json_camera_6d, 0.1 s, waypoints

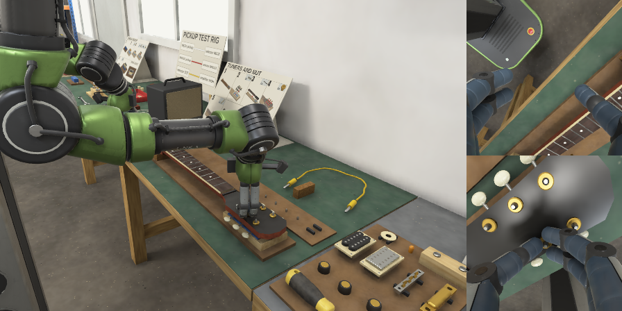R 31 125 767, -1 91 42, 8 42 -90, 0, tips 0 -10 145, 12 6 146, -12 9 146. L -301 -45 937, -1 91 42, 34 -39 86, 65, tips 0 42 145, 12 -41 147, -12 -41 147. Base. Camera 505, 2 -91 -42
{"right": {"position": [0.031, 0.125, 0.767], "rotation": [0.996, -0.023, 0.081, 0.083, 0.423, -0.902], "gripper": 0.000, "thumb": [0.000, -0.010, 0.145], "index": [0.012, 0.006, 0.146], "middle": [-0.012, 0.009, 0.146]}, "left": {"position": [-0.301, -0.045, 0.937], "rotation": [-0.939, -0.154, 0.306, 0.342, -0.388, 0.856], "gripper": 0.065, "thumb": [0.000, 0.042, 0.145], "index": [0.012, -0.041, 0.147], "middle": [-0.012, -0.041, 0.147]}, "base": [0.000, 0.000, 0.000]}

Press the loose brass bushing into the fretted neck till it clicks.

{"right": {"position": [0.031, 0.109, 0.763], "rotation": [0.996, -0.021, 0.082, 0.084, 0.421, -0.903], "gripper": 0.002, "thumb": [0.000, -0.013, 0.145], "index": [0.012, 0.007, 0.146], "middle": [-0.012, 0.010, 0.146]}, "left": {"position": [-0.300, -0.046, 0.937], "rotation": [-0.937, -0.159, 0.311, 0.349, -0.385, 0.854], "gripper": 0.066, "thumb": [0.000, 0.042, 0.145], "index": [0.012, -0.041, 0.147], "middle": [-0.012, -0.041, 0.147]}, "base": [0.000, 0.000, 0.000]}
